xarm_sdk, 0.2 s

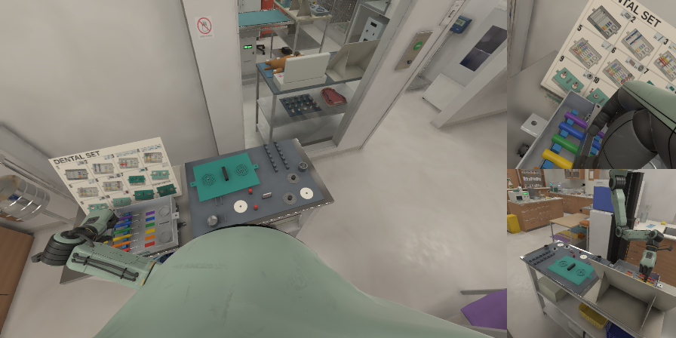R 389 543 948, 1 10 -99, 99 15 2, 19, tips 20 29 148, 20 82 150, 8 54 76, -14 52 67. Base. Camera 102 -8 1699, 57 -6 -82, -11 -99 0
arm.set_servo_cartesian([388.9, 542.6, 948.4, 178.7, -5.8, 98.8])
arm.set_gripper_position(143)
arm.move_thumb(19.8, 29.4, 148.3)
arm.move_index(20.0, 82.1, 149.7)
arm.move_middle(8.4, 53.8, 75.9)
arm.move_ring(-14.2, 52.0, 67.5)
base.move(0.0, 0.0, 0.0)

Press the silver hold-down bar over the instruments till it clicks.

arm.set_servo_cartesian([389.0, 542.4, 948.5, 178.7, -6.0, 98.8])
arm.set_gripper_position(32)
arm.move_thumb(21.8, 54.4, 141.3)
arm.move_index(23.8, 58.1, 142.7)
arm.move_middle(8.5, 54.2, 76.3)
arm.move_ring(-14.3, 52.1, 67.5)
